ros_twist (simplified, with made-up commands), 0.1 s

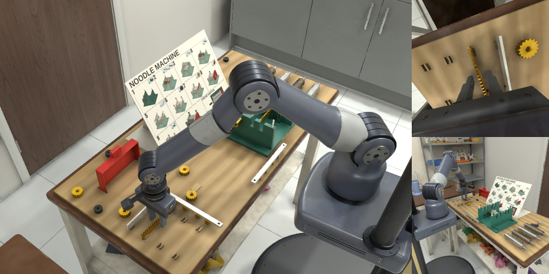R 511 324 784, 0 1 -100, 99 -11 0, 32. Base. Camera 46 876 1791, 35 -63 -69, -87 -50 1

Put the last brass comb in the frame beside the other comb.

twist: {linear: {x: 0.000, y: 0.000, z: 0.000}, angular: {x: 0.00, y: 0.00, z: 0.00}}
gripper: {position: 0.002}
cmd_vel: {linear: {x: 0.000, y: 0.000}, angular: {z: 0.00}}
